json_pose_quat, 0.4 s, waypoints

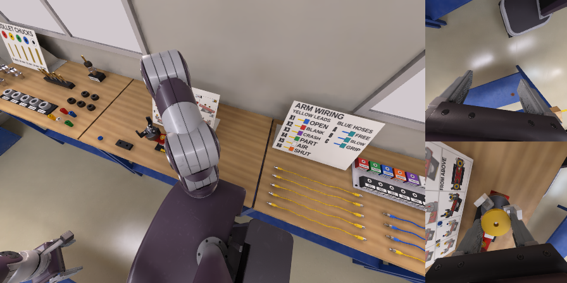R 250 -391 185, 0 0 -100, -50 86 0, 54. L 398 195 182, 0 0 -100, -84 54 0, 89. Base. Head -69 61. Camera -35 -62 861, 17 -46 -87, -93 -36 0
{"right": {"position": [0.250, -0.391, 0.185], "rotation": [0.002, -0.260, 0.966, 0.001], "gripper": 0.054}, "left": {"position": [0.398, 0.195, 0.182], "rotation": [0.000, -0.481, 0.877, 0.000], "gripper": 0.089}, "base": [0.000, 0.000, 0.000], "head": [-1.207, 1.058]}

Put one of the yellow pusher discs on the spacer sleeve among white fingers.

{"right": {"position": [0.250, -0.391, 0.183], "rotation": [0.001, -0.260, 0.966, 0.002], "gripper": 0.044}, "left": {"position": [0.397, 0.195, 0.182], "rotation": [0.000, -0.486, 0.874, -0.001]}}
